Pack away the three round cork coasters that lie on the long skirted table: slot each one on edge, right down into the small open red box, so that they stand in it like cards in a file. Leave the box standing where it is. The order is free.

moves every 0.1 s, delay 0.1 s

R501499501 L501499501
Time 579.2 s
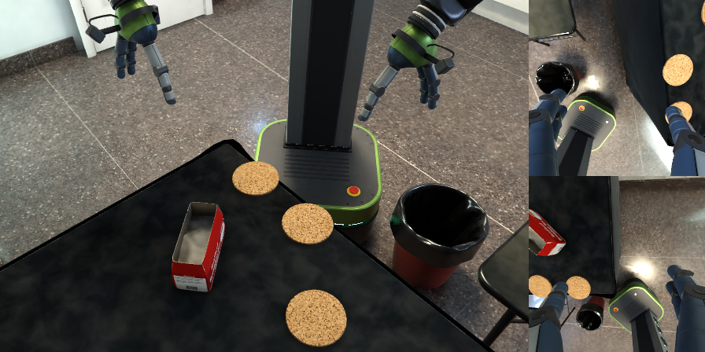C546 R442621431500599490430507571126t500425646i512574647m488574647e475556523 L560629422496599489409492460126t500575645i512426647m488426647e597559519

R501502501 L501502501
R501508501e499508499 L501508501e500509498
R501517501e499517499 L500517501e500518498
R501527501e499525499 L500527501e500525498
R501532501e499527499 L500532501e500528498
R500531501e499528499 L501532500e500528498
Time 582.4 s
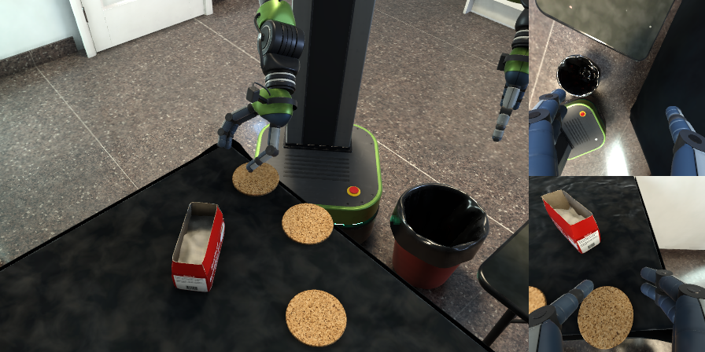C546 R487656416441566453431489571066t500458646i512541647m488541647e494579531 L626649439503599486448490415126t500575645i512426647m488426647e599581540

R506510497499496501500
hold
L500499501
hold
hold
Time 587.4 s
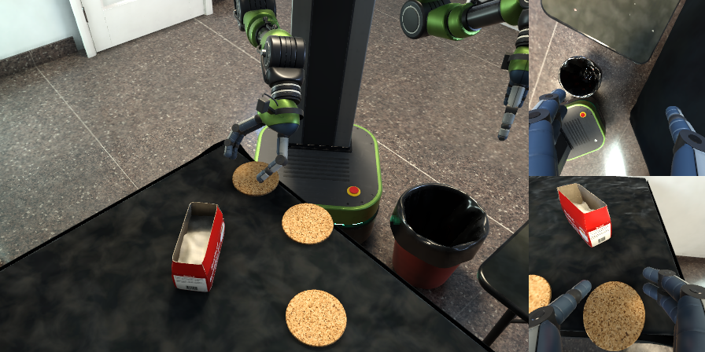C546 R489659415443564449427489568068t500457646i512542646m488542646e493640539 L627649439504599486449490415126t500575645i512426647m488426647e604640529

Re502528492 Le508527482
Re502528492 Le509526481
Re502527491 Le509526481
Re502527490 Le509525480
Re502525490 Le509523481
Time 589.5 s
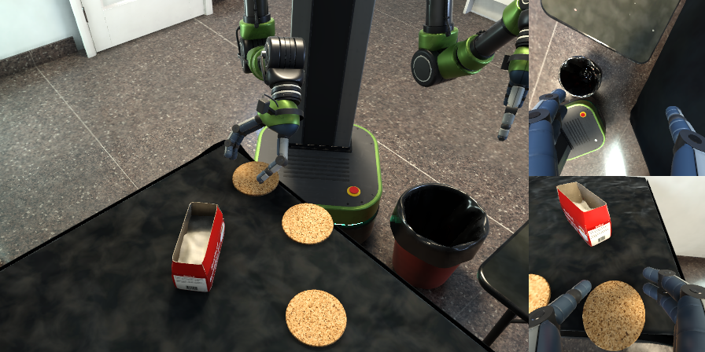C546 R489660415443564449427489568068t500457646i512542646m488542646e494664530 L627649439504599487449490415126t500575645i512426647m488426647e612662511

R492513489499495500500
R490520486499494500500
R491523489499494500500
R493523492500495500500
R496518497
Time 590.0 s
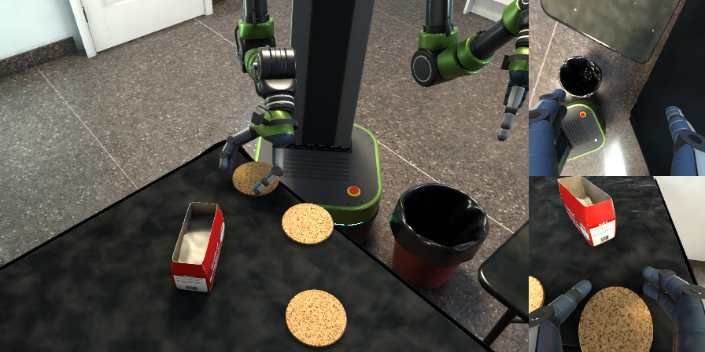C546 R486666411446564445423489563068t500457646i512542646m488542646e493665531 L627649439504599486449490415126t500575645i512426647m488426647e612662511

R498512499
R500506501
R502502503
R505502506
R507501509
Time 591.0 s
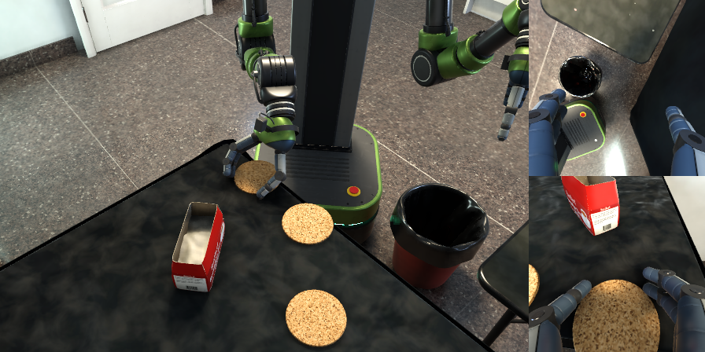C546 R489670414447564444422489562068t500457645i512542646m488542646e493665535 L627649439504599487449490415126t500575645i512426647m488426647e612662511

Rt500499500
hold
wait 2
R500500501
R500498500
R501495496
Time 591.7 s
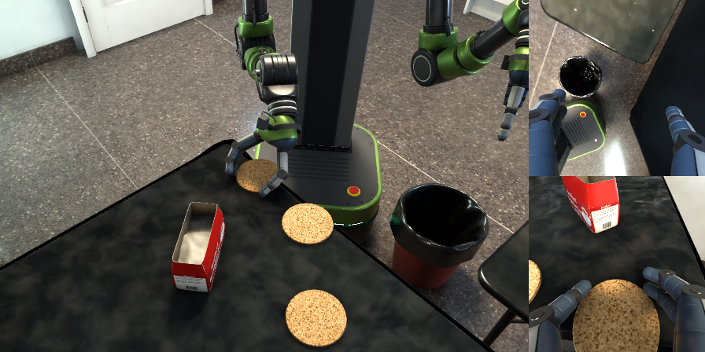C546 R489670414447564444422489562068t500457645i512542646m488542646e493665535 L627649439504599486449490415126t500575645i512426647m488426647e612662511

R503492491500501500500
R509489482500502500500
R516489473500503501500
R527490462500503501500
R536490455499504502500
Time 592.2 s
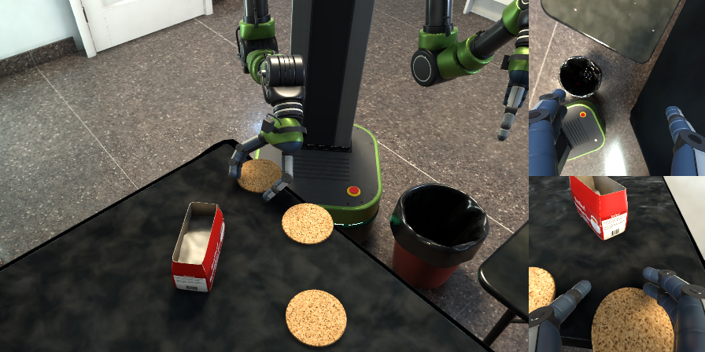C546 R494666406445564446424488564068t500457645i512542646m488542646e495663525 L627649439504599486449490415126t500575645i512426647m488426647e612662511

R543489452498504502500
R547487454497504502500
R544486460
R539486468497502501500
R529489478
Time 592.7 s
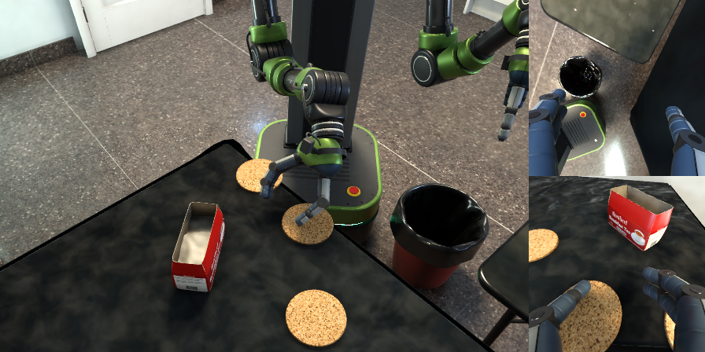C546 R510662388441561447428488568068t500457645i512542646m488542646e505655507 L627649439504599487449490415126t500575645i512426647m488426647e612662511

R519492487498500501500
R510495493
hold
hold
hold
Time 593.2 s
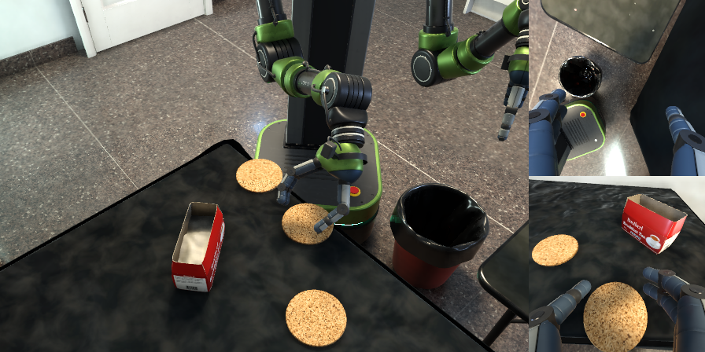C546 R515660384440559446428488568068t500457645i512542646m488542646e508653503 L627649439504599486449490415126t500575645i512426647m488426647e612662511

hold
R497502499
R494506496
R490513492500498500500
R487519489500497500500
R488522490
R491522493500498499500
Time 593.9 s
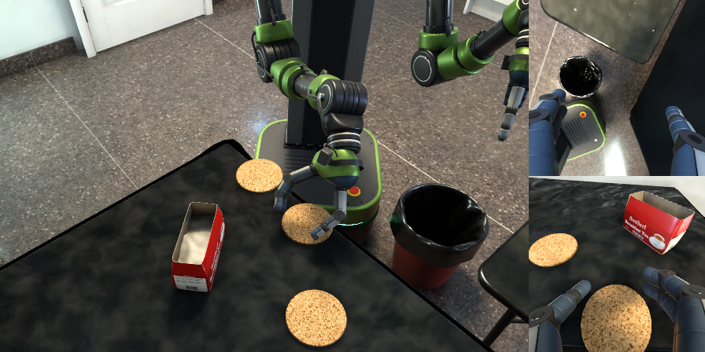C546 R513664382441559446427488567069t500457645i512542646m488542646e506653502 L627649439504599486449490415126t500575645i512426647m488426647e612662511

R495517497
R497511499
R500505501
R502502503
R505501507
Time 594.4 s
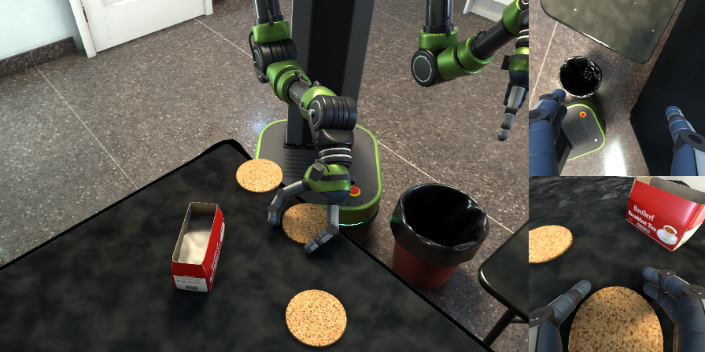C546 R511670380442560445426489566068t500457645i512542646m488542646e505654503 L627649439504599486449490415126t500575645i512426647m488426647e612662511

R508501510
R510501512t500501500
R511501512
R509501510
R507501508
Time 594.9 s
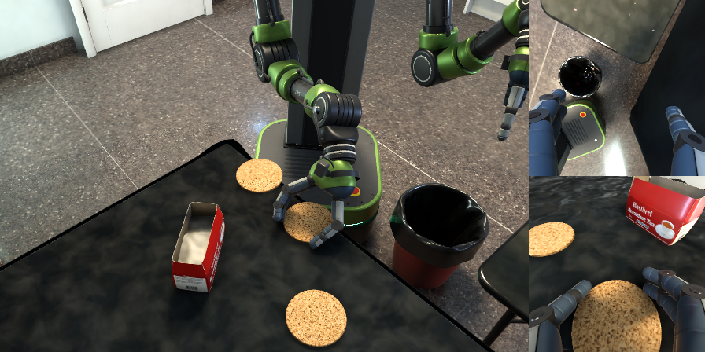C546 R514670383442560444426489566068t500457645i512542646m488542646e506655506 L627649439504599486449490415126t500575645i512426647m488426647e612662511

Rt500499500
hold
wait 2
R500499501
R499497500500499501500
R500494496500498501500
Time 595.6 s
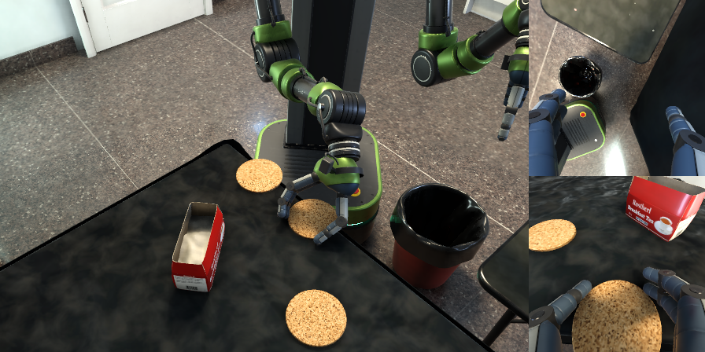C546 R516670385442560445426489566068t500457645i512542646m488542646e506655506 L627649439504599486449490415126t500575645i512426647m488426647e612662511

R501491489500496501500t500495500i500504500m500504500
R504489477500493501500t500487500i500512500m500512500
R508490464500490502500t500481500i500519500m500519500
R511492450499486502500
R513493439498484502500
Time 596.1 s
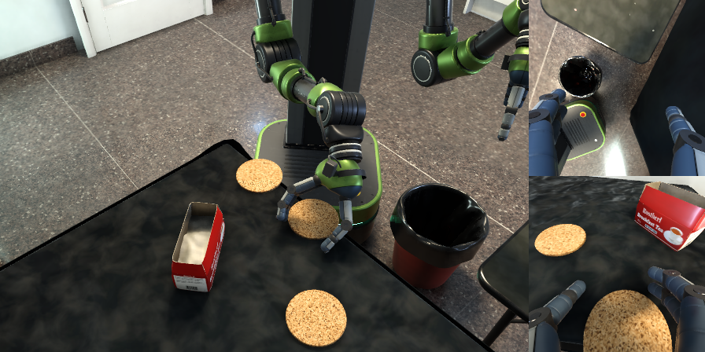C546 R517667376445559440421487560096t500443646i512556647m488556647e507650499 L627649439504599486449490415126t500575645i512426647m488426647e612662511

R512491433496482501500
R508488432495483501500
R504485439494486500500
R499484449494489499500
R497487464495492499500
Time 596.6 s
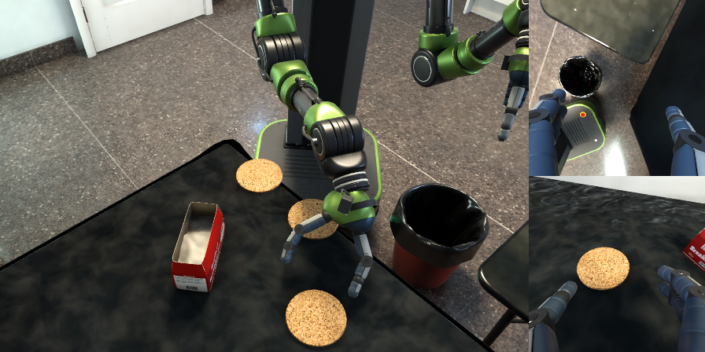C546 R521663350458554427410488542107t500437645i512561647m488561646e507636481 L627649439504599486449490415126t500575645i512426647m488426647e612662511

R496490476496495499500
R497494488
R498496495498499500500
hold
hold
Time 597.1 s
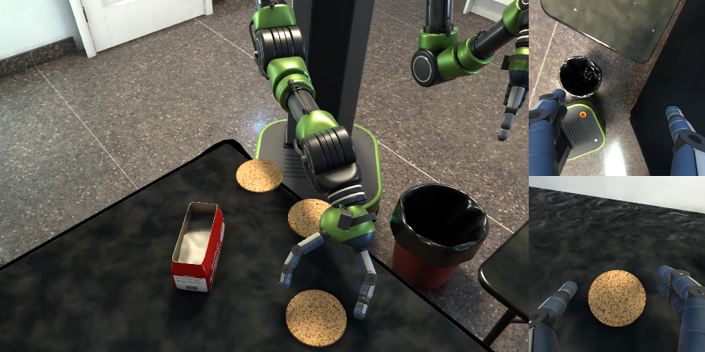C546 R521660342463551423408490538107t500437645i512561646m488561646e506631476 L627649439504599486449490415126t500575645i512426647m488426647e612662511

hold
R498501497
R497505493
R494512488
R493518485
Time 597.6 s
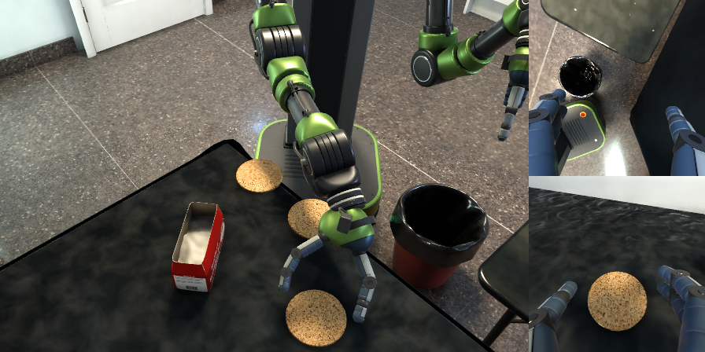C546 R520662340462551422408490538107t500437645i512561646m488561646e506629475 L627649439504599486449490415126t500575645i512426647m488426647e612662511

R493522488
R494520492
R496516498
R498510500
hold
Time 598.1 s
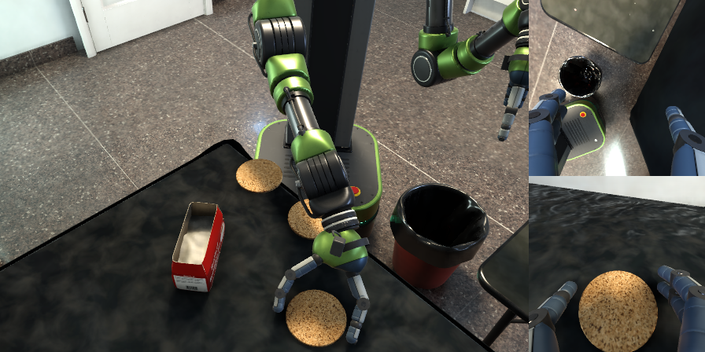C546 R518670336462551422408490538107t500437645i512561646m488561646e506622469 L627649439504599486449490415126t500575645i512426647m488426647e612662511

R499501502
hold
Rt500504500i500495500m500495500
Rt500511500m500490500
Rt500507500i500495500m500495500
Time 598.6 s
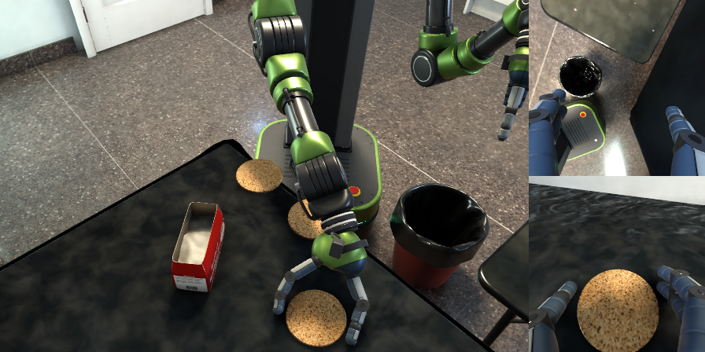C546 R518670336463551422408491538100t500440645i512558646m488557646e506621469 L627649439504599486449490415126t500575645i512426647m488426647e612662511

Rt500506500i500495500m500495500
Rt500504500i500494500m500496500
Rt500503500i500498500m500498500
Rt500505501i500498501m500497501
Rt500506501i500498501m500496501
Ri500498500
R501500503t500504500
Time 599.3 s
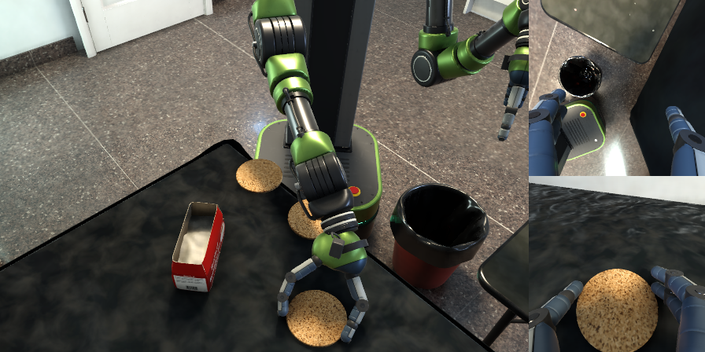C546 R518670336463551422408490538088t500447646i512552647m488553647e506621469 L627649439504599486449490415126t500575645i512426647m488426647e612662511

R504500506m500495500
R510500514
R517500524m500495500
R523500534
R526500540
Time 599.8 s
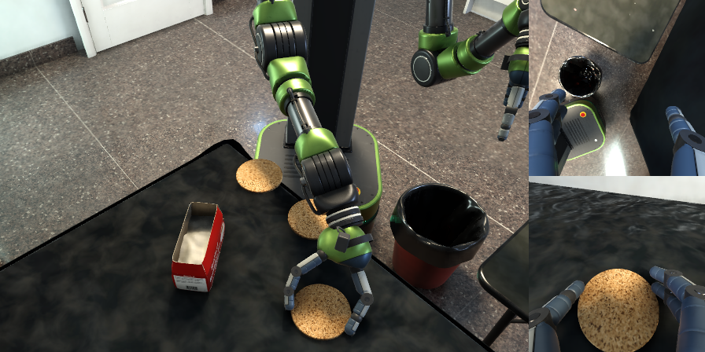C546 R522670341463551422408490538087t500448645i512551647m488553647e507630475 L627649439504599487449490415126t500575645i512426647m488426647e612662511

R528500544
R529500545t500502500m500496500
R528500544
R526500541t500501500
R522500535i500501500
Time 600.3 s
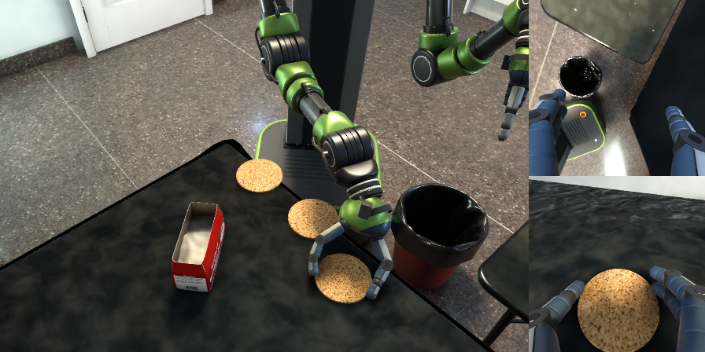C546 R534670358463551422408490538087t500448645i512551647m488553646e510643490 L627649439504599487449490415126t500575645i512426647m488426647e612662511

R518500528m500497500
R512500520
R508500513
Rm500496500
hold
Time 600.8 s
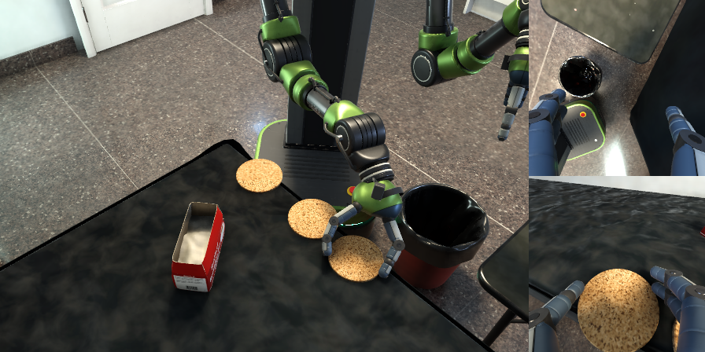C546 R539670365463551422408490538088t500448645i512552647m488554646e512647495 L627649439504599486449490415126t500575645i512426647m488426647e612662511

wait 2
R500498501t500501500m500497500
R500496501m500499500
R500492500501499501500t500499500i500501500m500501500
R499488499501499502500t500501500i500496500m500499500
R500485500503497504500i500488500
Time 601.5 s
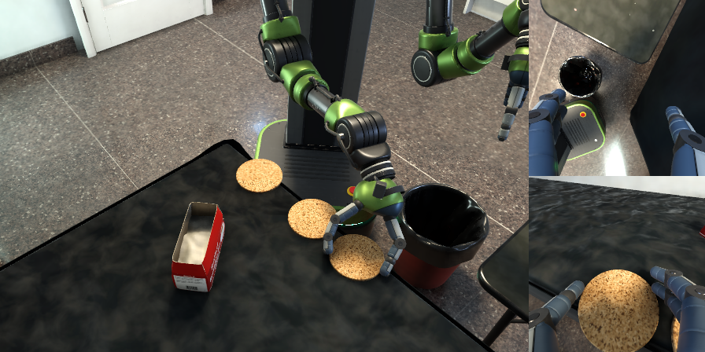C546 R539669365463551423408489537088t500448645i512551647m488554646e512647495 L627649439504599487449490415126t500575645i512426647m488426647e612662511

R500483502504496507500
R503484506506493511500i500488500
R504486510508491514500i500488500
R507491514509489517500i500488500
R508493517510488518500i500488500
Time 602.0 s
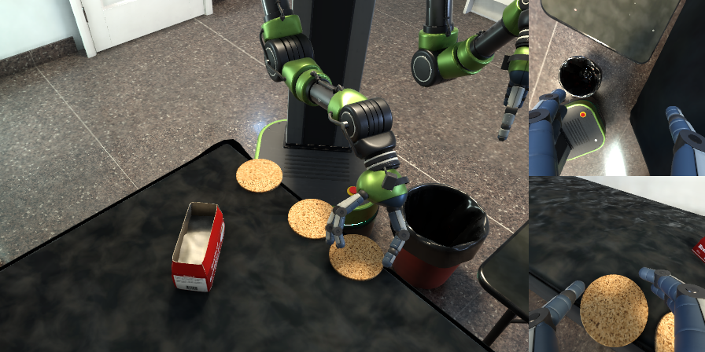C546 R540663367462552423408473527078t500448645i512533647m488553646e513646494 L627649439504599486449490415126t500575645i512426647m488426647e612662511

R509496518510488519500i500488500
R509497519511488519500t500507500i500497499m500494501
R509499519511488519500t500519499i500492497m500484500
R509500519511488519500t500507500i500496500m500492500
R509501519511488519500t500510500i500497501m500488500
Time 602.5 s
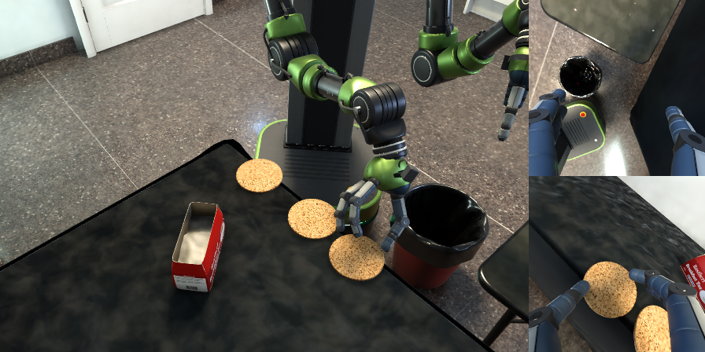C546 R544663375461553425416447506054t500461645i512521645m488542646e516645494 L627649439504599487449490415126t500575645i512426647m488426647e612662511

R509502518510488519500t500512500m500488500
R508503518510488519500t500512500m500488500
R509504519511488519500t500512500i500499500m500488500
R508505519511488519500t500504500m500488500
R508506518511488519500t500504500m500490500
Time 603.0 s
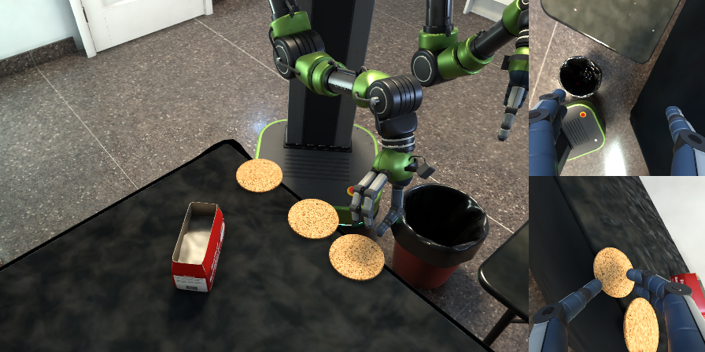C546 R548664382460554426433428483033t500474645i512521647m488527647e519644494 L627649439504599487449490415126t500575645i512426647m488426647e612662511

R507508516511488519500t500504500m500495500
R506509514511488518500t500505499i500496499m500497499
R504510510510489518500t500514496i500489497m500491497
R502511506510489517500t500502500i500498500m500498500
R499510502508491515500t500507498i500496499m500494499
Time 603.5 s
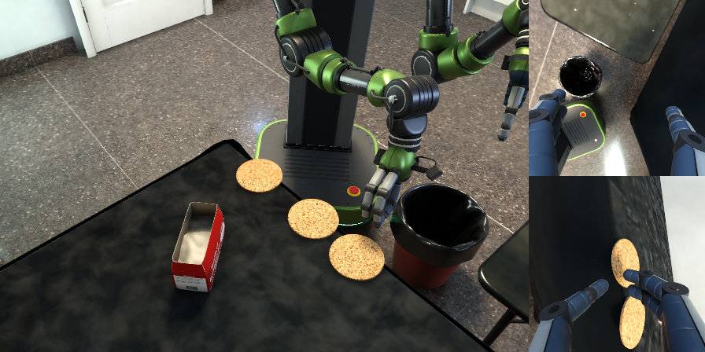C546 R551668386459554427458418463014t500484643i512514645m488517645e523641493 L627649439504599486449490415126t500575645i512426647m488426647e612662511

R498508499507492513500t500494503i500506502m500503502
R498506499505494509500t500495502m500503501
R498503499504496506500t500495502
R498501500502498503500i500503500
hold
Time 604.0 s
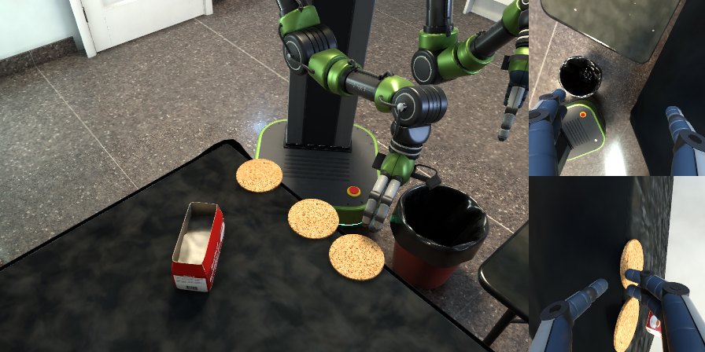C546 R550671386458555428472416453024t500479646i512520647m488520646e525639491 L627649439504599486449490415126t500575645i512426647m488426647e612662511

hold
hold
R498500498
R497501495
R494503491
R491504487
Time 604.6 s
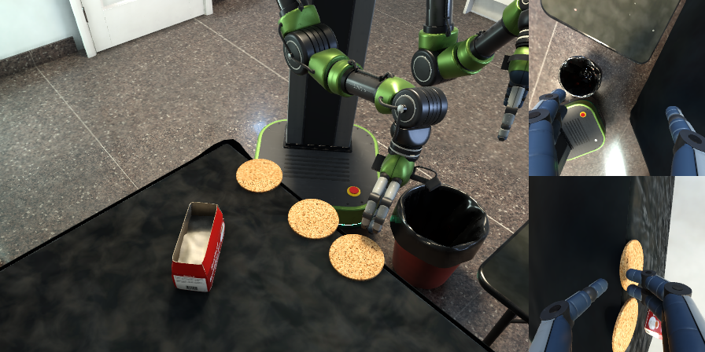C546 R549671384457554428472416453024t500479646i512521646m488520646e525638490 L627649439504599486449490415126t500575645i512426647m488426647e612662511

R490503485
R490502485t500504500i500496500m500496500
R492500489t500505500i500495500m500495500
R494500492t500505500
Rt500505500i500495500m500495500
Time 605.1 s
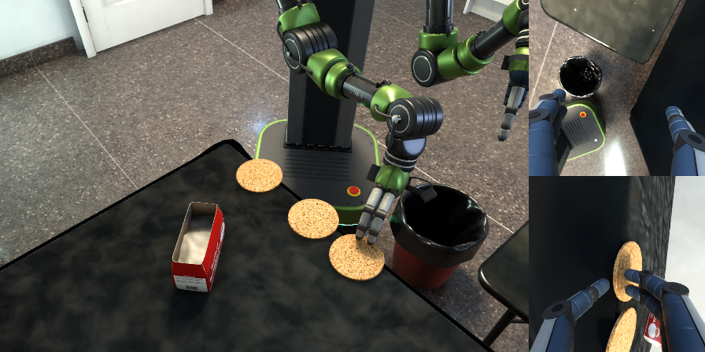C546 R546673379457554428472416453016t500483646i512517647m488516646e524635487 L627649439504599486449490415126t500575645i512426647m488426647e612662511

Rt500505500i500495500m500495500
R499499500t500505500i500495500m500495500
R499499500t500505500i500495500m500495500
Rt500501500i500499500m500499500
R499498500t500504498i500498499m500497499
R499496500t500507496i500495497m500495497
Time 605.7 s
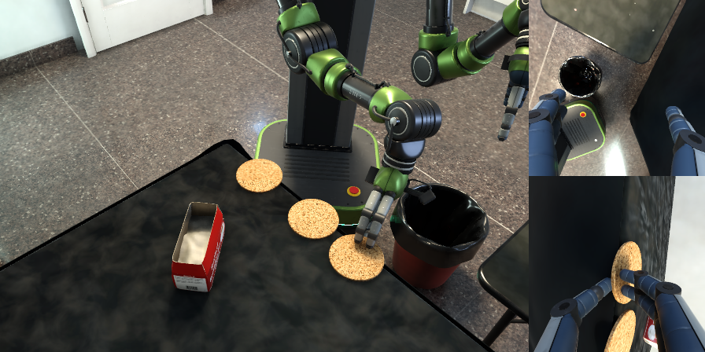C546 R546673378457554428472416453008t500487646i512512647m488512647e524635486 L627649439504599486449490415126t500575645i512426647m488426647e612662511

R499493501t500510495i500493497m500493497
R499485501t500508496
R499475501
R498465500
R496458498t500506498
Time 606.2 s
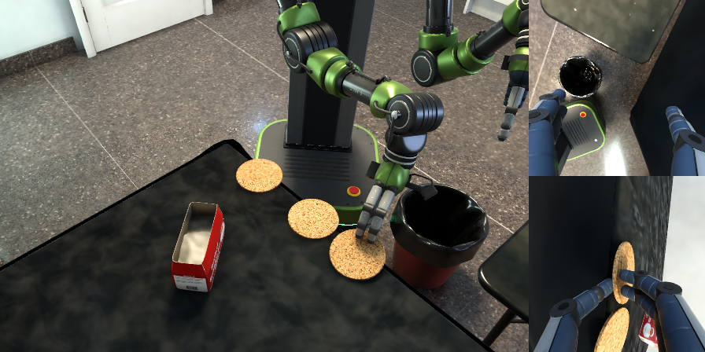C546 R545666378458554428472416453003t500490644i512511646m488511646e524634486 L627649439504599487449490415126t500575645i512426647m488426647e612662511

R491458493
R486461489
R484471487
R485480489
hold
